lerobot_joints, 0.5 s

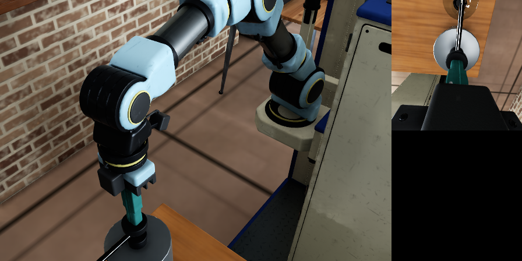R joints 9 33 19 66 -11 82 9, 768 -110 272, 1 0 -100, 0 -100 0, 0. Torso joints 705. Camera 1012 223 820, -58 -47 -67, -63 77 0
{"j1.pos": 9.2, "j2.pos": 33.2, "j3.pos": 19.4, "j4.pos": 65.8, "j5.pos": -10.8, "j6.pos": 82.2, "j7.pos": 8.8, "grip.pos": 0, "t1.pos": 705.0}

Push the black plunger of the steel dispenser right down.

{"j1.pos": 8.7, "j2.pos": 33.4, "j3.pos": 19.4, "j4.pos": 62.6, "j5.pos": -10.6, "j6.pos": 85.7, "j7.pos": 8.5, "grip.pos": 2, "t1.pos": 704.5}
